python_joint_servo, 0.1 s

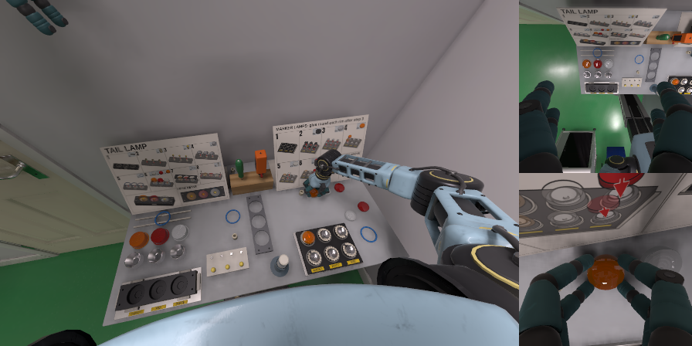R joints 51 50 -83 74 -109 61 -53, 474 -334 16, 0 0 -100, -17 -99 0, 26, tips 19 -20 131, 19 21 131, -19 22 131, -19 -22 131. L joints 148 24 -135 49 -43 115 -76, 489 285 646, 0 0 -100, 0 -100 0, 112, tips 19 66 131, 19 -66 131, -19 -66 131, -19 66 131. Torso joints 875. Base. Head -10 54. Camera 125 -13 716, 58 -11 -81, -18 -98 0
right.servo_j([0.891, 0.873, -1.449, 1.284, -1.896, 1.062, -0.931])
right.gripper.move(0.026)
right.move_thumb(0.019, -0.020, 0.131)
right.move_index(0.019, 0.021, 0.131)
right.move_middle(-0.019, 0.022, 0.131)
right.move_ring(-0.019, -0.022, 0.131)
left.servo_j([2.591, 0.426, -2.353, 0.859, -0.750, 2.000, -1.327])
left.gripper.move(0.112)
left.move_thumb(0.019, 0.066, 0.131)
left.move_index(0.019, -0.066, 0.131)
left.move_middle(-0.019, -0.066, 0.131)
left.move_ring(-0.019, 0.066, 0.131)
torso.move(0.875)
base.move(0.000, 0.000, 0.000)
head.move(-0.183, 0.942)

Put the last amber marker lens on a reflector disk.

right.servo_j([0.896, 0.890, -1.449, 1.314, -1.898, 1.074, -0.918])
right.gripper.move(0.011)
right.move_thumb(0.019, -0.017, 0.131)
right.move_index(0.019, 0.016, 0.130)
right.move_middle(-0.019, 0.018, 0.130)
right.move_ring(-0.019, -0.018, 0.130)
left.servo_j([2.589, 0.424, -2.352, 0.855, -0.750, 2.001, -1.328])
